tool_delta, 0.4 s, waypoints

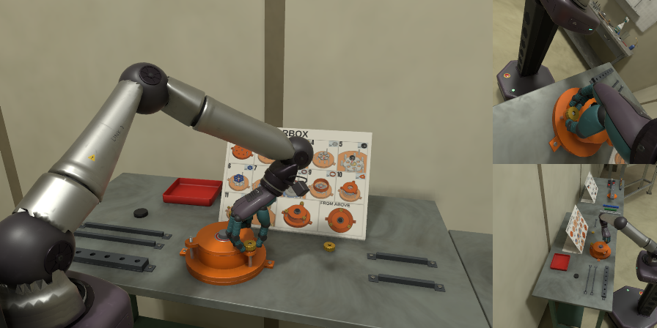R 1 500 771, 0 100 1, -97 0 -25, 25, tips 15 26 124, 24 67 125, 6 66 125, -10 40 66, -21 39 59. Base. Camera 586, -1 36 93, 100 1 0

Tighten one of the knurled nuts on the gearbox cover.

R500501500500501536499t500499500i500495500m500500500r500500501l500500500 B500500500
